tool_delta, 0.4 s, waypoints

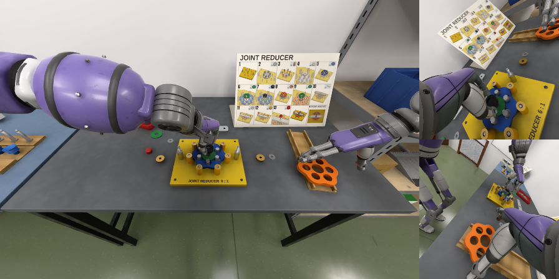R 367 348 245, 2 100 -1, -99 2 11, 96, tips 25 -25 118, 27 143 98, 4 133 118, -10 35 63. L -3 337 304, -1 100 1, -53 0 -85, 17, tips 15 -25 125, 15 -68 126, 6 -44 63, -10 -42 56. Base. Head 0 45. Camera 418, 0 71 71, 100 0 0

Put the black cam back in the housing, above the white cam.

R500500500t500500500i500501499m499501500r500500501 L500499504500500501485t500487497i501513497m500500500r500500501 B500500500 E501500
